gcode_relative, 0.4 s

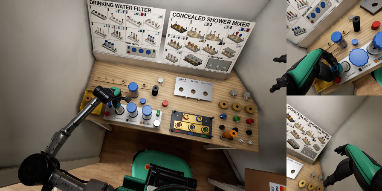R 585 -208 465, 21 0 -98, 98 0 21, 96, tips 15 -12 123, 21 106 124, 4 106 125, -13 107 122, -28 104 102. L 403 402 167, -34 -2 -94, -94 -7 34, 16, tips 15 -31 124, 24 -62 125, 6 -63 125, -10 -42 58, -21 -41 52. Base. Camera 204 191 1023, 30 9 -95, 25 -97 -1

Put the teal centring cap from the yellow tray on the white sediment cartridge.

T2 G91 G1 X-3.3 Y-0.1 Z-3.7 A-0.4 B-0.6 C0.0 S0.7
